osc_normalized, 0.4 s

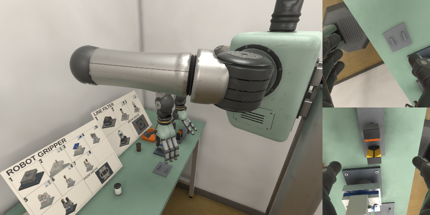R 510 -203 95, -3 -1 -100, -97 -26 3, 107, tips 0 -63 145, 23 102 130, 0 62 146, -23 98 133. L 364 126 204, 0 0 -100, 94 -34 0, 99, tips 0 59 145, 23 -58 147, 0 -58 147, -23 -58 147. Base. Camera -39 609 714, 59 -68 -43, -76 -66 0

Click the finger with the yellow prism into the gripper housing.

[-0.009, 0.027, -0.070, 0.000, 0.000, 0.000, -0.29, 0.000, 0.043, -0.001, 0.000, 0.000, 0.000, 0.000, -0.081, -0.001, 0.000, 0.000, 0.000, 0.000, 0.000, 0.000, 0.000, 0.000, 0.000, -0.58, 0.000, 0.000, 0.000, 0.000, 0.000, 0.000, 0.000, 0.000, 0.000, 0.000, 0.000, 0.000, 0.000, 0.000, 0.000]
